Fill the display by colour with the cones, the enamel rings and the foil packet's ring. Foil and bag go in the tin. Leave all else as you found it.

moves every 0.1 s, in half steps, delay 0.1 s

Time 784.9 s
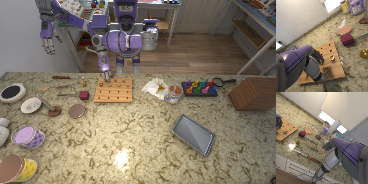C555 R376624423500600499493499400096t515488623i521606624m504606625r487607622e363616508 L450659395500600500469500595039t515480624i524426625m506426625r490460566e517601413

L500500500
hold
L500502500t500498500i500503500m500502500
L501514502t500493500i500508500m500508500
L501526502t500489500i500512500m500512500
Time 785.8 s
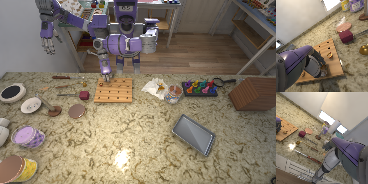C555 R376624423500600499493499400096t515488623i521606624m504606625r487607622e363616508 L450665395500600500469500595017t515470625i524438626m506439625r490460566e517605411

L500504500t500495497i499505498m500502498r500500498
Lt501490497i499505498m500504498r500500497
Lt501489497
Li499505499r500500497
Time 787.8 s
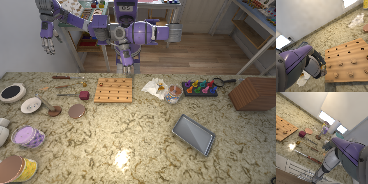C555 R376624423500600499493499400096t515488623i521606624m504606625r487607622e363616508 L488645394500600500462500592014t515469624i524440625m506440625r489456555e554592419

L633492490502490499500
L631494496499490498500
L635494498499490498500
L635496498502490499500
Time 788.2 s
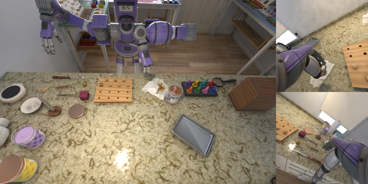C555 R376624423500600499493499400096t515488623i521606624m504606625r487607622e363616508 L517643392500600500455500589014t515469624i524440625m506440625r489456555e580598432

L636498496502488499500
L633500495499488498500
L629502490499490498500
L629502488499490498500
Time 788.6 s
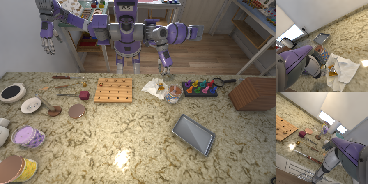C555 R376624423500600499493499400096t515488623i521606624m504606625r487607622e363616508 L546642392499600500448500586014t515469624i524440625m506440625r489456555e598608450

L632500488499490498500
L631502491500490500500
L631506496500490500500
L631508498499490498500
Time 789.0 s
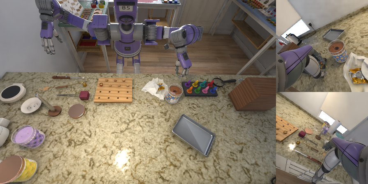C555 R376624423500600499493499400096t515488623i521606624m504606625r487607622e363616508 L573643390499600500442500582014t515469624i524440625m506440625r489456555e606617465

L628510498499492498500
L627512496499492498500
L617516494499494498500
L601518494499494498500
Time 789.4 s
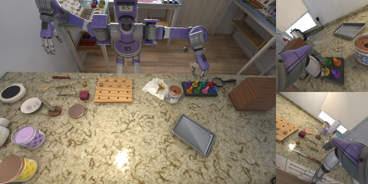C555 R376624423500600499493499400096t515488623i521606624m504606625r487607622e363616508 L601645389500600500437500578014t515469624i524440625m506440625r489456555e609623475

L578518497
L552520500
L526520502
L510514502500498500500
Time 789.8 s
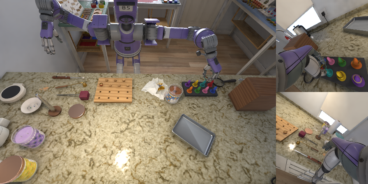C555 R376624423500600499493499400096t515488623i521606624m504606625r487607622e363616508 L618649388500600500435500576014t515469624i524440625m506440625r489456555e609625479

hold
hold
hold
hold
L500512500
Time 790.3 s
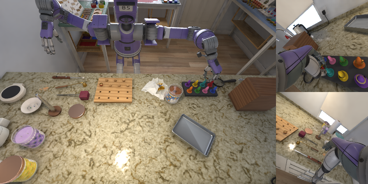C555 R376624423500600499493499400096t515488623i521606624m504606625r487607622e363616508 L620651389500600500435500576014t515469624i524440625m506440625r489456555e609625479

L503526501
L504534500
L503534501
L503526501
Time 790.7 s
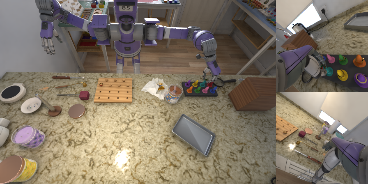C555 R376624423500600499493499400096t515488623i521606624m504606625r487607622e363616508 L620655389500600500435500576014t515469624i524440625m506440625r489456555e609626480

L502522499
L500518500
L500512500
L500506500i498507498m500503499
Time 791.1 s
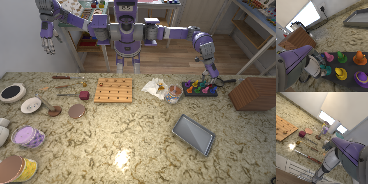C555 R376624423500600499493499400096t515488623i521606624m504606625r487607622e363616508 L620660389500600500435500576014t515469624i524440625m506440625r489456555e609627482

hold
hold
hold
L500504500t501495499i499504499m500502500
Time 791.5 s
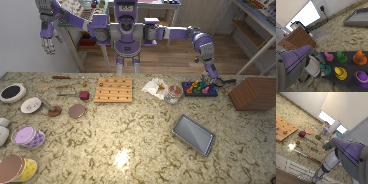C555 R376624423500600499493499400096t515488623i521606624m504606625r487607622e363616508 L620661389500600500435500576014t515469624i524439625m506440625r489456555e609627482

L499508498t501500500i501500500m500501500
Lt500501500i500499500m500499500
L498496501t500501500i500498500m500498500
L497476504t500502500i499498500m500497500
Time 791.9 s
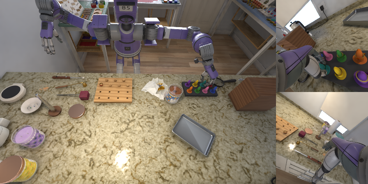C555 R376624423500600499493499400096t515488623i521606624m504606625r487607622e363616508 L620662388500600500435500576017t516471624i525438626m506439625r489456555e609627482

L496460505t500503500i500497500m500497500
L487452505500504500500t500508500i500490500m500490500r500502504
L473452505500510500500t500509500i500489500m500489500r500501505
L446460509500518500500t500506500r500501505
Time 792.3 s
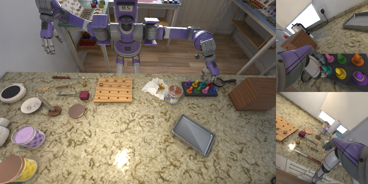C555 R376624423500600499493499400096t515488623i521606624m504606625r487607622e363616508 L618654389500600500436500577029t515476624i524432626m506432625r489458557e609626481

L416474513500526500500t500503500r501501506
L392480519500534500500
L379484519500542500500r500501504
L377490516501546502500r500501503
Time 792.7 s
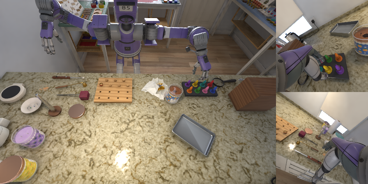C555 R376624423500600499493499400096t515488623i521606624m504606625r487607622e363616508 L599648393501600499454501589040t515480624i524426626m506426625r490459564e609626482

L378496513501548502500
L385498509501548502500
L385500509501550502500
L391498508501548502500
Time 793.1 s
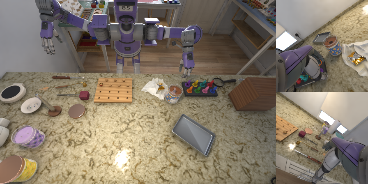C555 R376624423500600499493499400096t515488623i521606624m504606625r487607622e363616508 L574647395501600499487501599040t515481624i524426626m506426625r490460566e609625480

Re501500502 L396496505501548502500e495482464
L395496504501548502500
L399496502501548502500
L401500501501548502500
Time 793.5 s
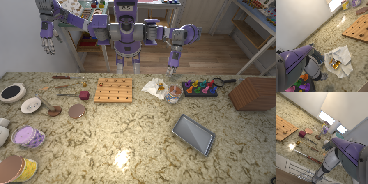C555 R376624423500600499493499400096t515488623i521606624m504606625r487607622e363616508 L552646397501600500522500598040t515481624i524426626m506426625r490460566e608622473

L406500498501548502500
L407500495501548502500
L406502494499548503500e475482436
L405502492498546501500e469478433
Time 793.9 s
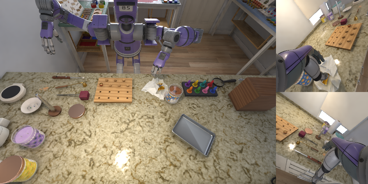C555 R376624423500600499493499400096t515488623i521606624m504606625r487607622e363616508 L531646396500600500554500584040t515481624i524426626m506426625r490460566e604618460

L405502492500546500500
L405502492500548500500
L403502493501548502500
L404502494499546503500
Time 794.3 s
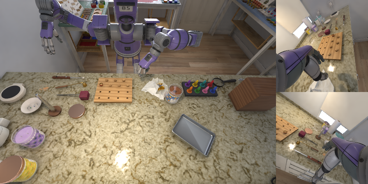C555 R376624423500600499493499400096t515488623i521606624m504606625r487607622e363616508 L511646395501600500580499560040t515481624i524426626m506426625r490460566e596615444

L401504496499546503500e438496426
L402506495500546500500e430496428
L399510493500546500500e421500429
L393512491500546500500
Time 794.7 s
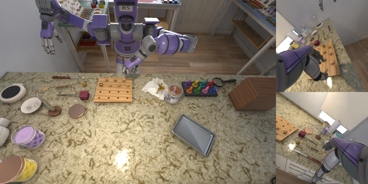C555 R376624423500600499493499400096t515488623i521606624m504606625r487607622e363616508 L490647394501600500596499529040t515481624i524426626m506426625r490460566e583614428

L384510487499548503500
L381514482499546503500
L380516475498544501500e372516446
L387518474500542500500e370512460
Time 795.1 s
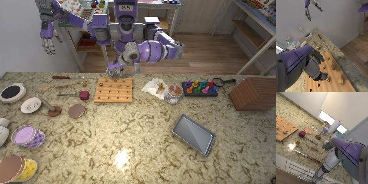C555 R376624423500600499493499400096t515488623i521606624m504606625r487607622e363615508 L466650391500600501600500495040t515481624i524426626m506426625r490460566e561617413

L396518476500536500500
L419524480498528501500
L441532484498520501500
L468532487498512501500
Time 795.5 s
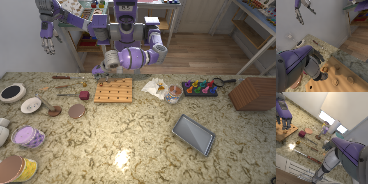C555 R376624423500600499493499400096t515488623i521606624m504606625r487607622e363616508 L446655386500600501596500471040t515481624i524426626m506426625r490460566e534620407

L487526493498506501500
L498516496
hold
hold
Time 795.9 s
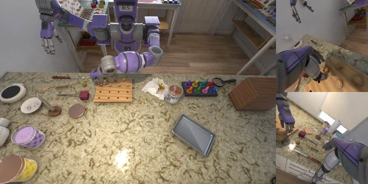C555 R376624423500600499493499400096t515488623i521606624m504606625r487607622e363616508 L443659385500600500594500467040t515481624i524426626m506426625r490460566e528624407

hold
L502514499t500495500i500507500m500505500
L502528499t500489500i500512500m500511500
L499530498t500489500i500513500m500512500
L499522498t500490500i500509500m500512500e499506498
